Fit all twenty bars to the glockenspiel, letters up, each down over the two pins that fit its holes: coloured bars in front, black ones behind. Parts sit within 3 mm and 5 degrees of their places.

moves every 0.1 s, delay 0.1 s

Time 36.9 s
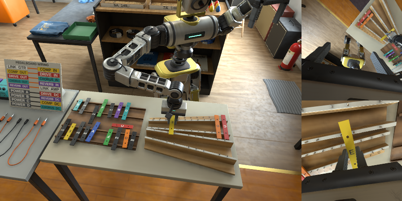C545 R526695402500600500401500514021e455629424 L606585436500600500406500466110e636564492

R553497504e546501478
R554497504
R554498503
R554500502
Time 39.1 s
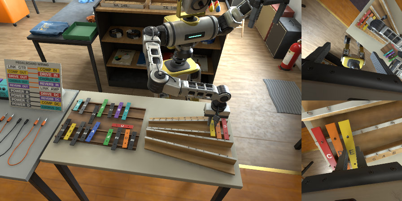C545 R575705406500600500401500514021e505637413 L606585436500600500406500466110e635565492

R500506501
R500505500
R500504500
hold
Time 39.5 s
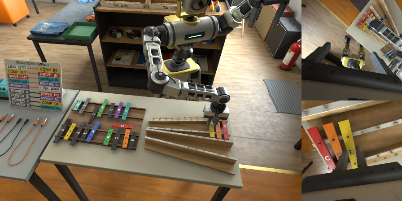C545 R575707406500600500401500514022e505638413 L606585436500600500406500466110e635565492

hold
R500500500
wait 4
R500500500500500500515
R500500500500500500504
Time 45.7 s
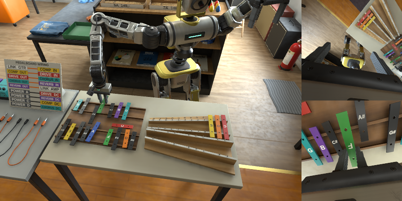C545 R429702447500600499401500515021e428614511 L606585436500600500406500466110e635565492

R544486476500479500500
R545495475501472500500
R544499476500468499500e490510463
R541500478500466499500e493511460
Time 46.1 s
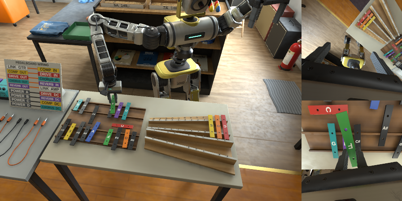C545 R447696438499600500401499487021e425614501 L606585436500600500406500466110e635565492

R539500479500465500500e495509458
R539500479500465500500e498509455
R540499480500466499500e501511456
R541500482499466499500
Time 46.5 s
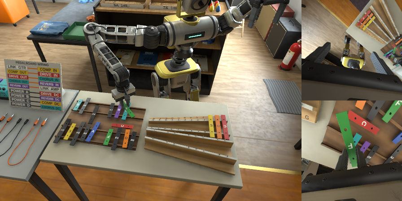C545 R464696429500600500420500440021e423618483 L606585436500600500406500466110e636564492

R542500485499466500500
R541500485499466500500
R541500486500465500500
R541500487500465500500
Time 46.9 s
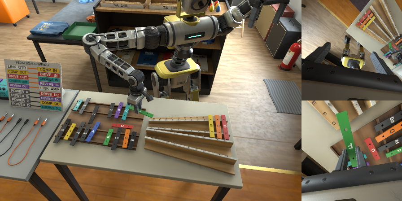C545 R482696422500600499460499408021e426623464 L606585436500600500406500466110e635565492

R542499488500466500500
R542499489500466499500
R543499490500466499500e526507460
R543499489500466500500
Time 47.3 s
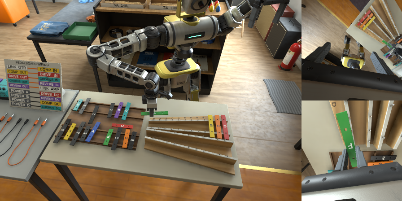C545 R500696417500600500510500401021e434628445 L606585436500600500406500466110e635565492

R543499488500466500500
R543499488500465500500
R543499489499465499500
R544499489499466499500
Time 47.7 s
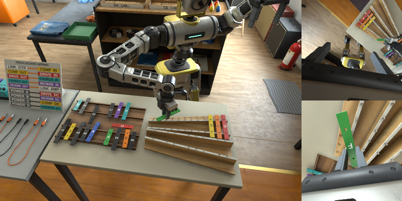C545 R518696413500600500558500418021e449631429 L606585436500600500406500466110e635564492

R545499488500466500500
R546499488500466500500e544500476
R549500488500469500500e546500479
R551501488500474500500e550501482
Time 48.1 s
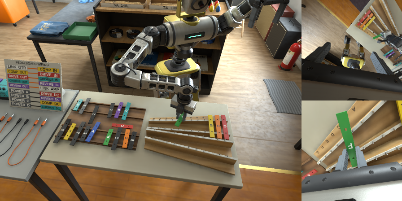C545 R537695408500600500590500457021e466632418 L606585436500600500406500466110e635564492

R551503489500481499500
R548505489499488499500
R539509491
R528513494
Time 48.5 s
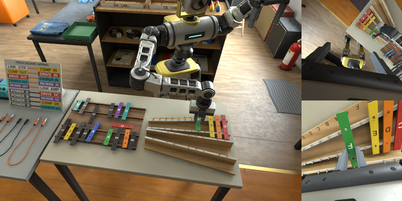C545 R559697403500600500599500485021e487633412 L606585436500600500406500466110e636564492

R515514497
R505511499500500500500
R500506500
hold
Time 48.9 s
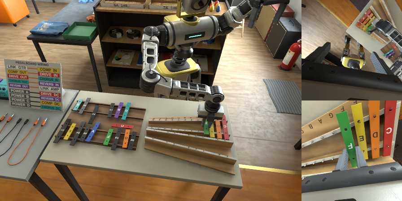C545 R566702402500600500599500486021e496636412 L606585436500600500406500466110e636564492

hold
hold
R499500500
R499501501
R499502501
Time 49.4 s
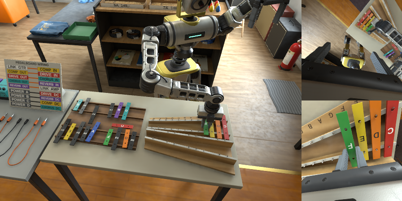C545 R566703402500600500599500486021e496637412 L606585436500600500406500466110e636564492

R500503501
R500505500
R500506500
R500505500
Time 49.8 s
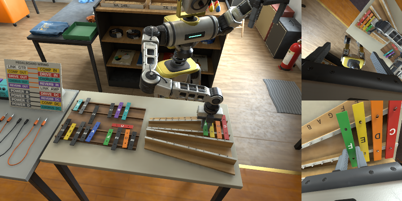C545 R566705402500600500599500486021e496637412 L606585436500600500406500466110e636564492

R500505500
R500505500
R500505500
R500503500
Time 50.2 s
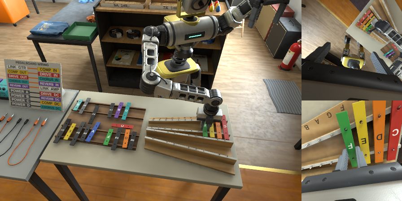C545 R566707402500600500599500486022e496639413 L606585436500600500406500466110e636564492

hold
hold
R500500500
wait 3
R500500500500500500515
R500500500500500500504
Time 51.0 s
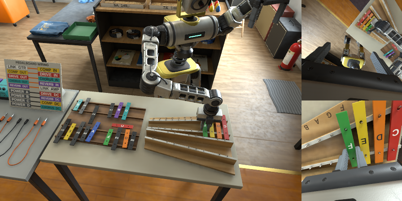C545 R566707402500600500599500486021e496639413 L606585436500600500406500466110e636564492

hold
hold
R500498500
R499492500
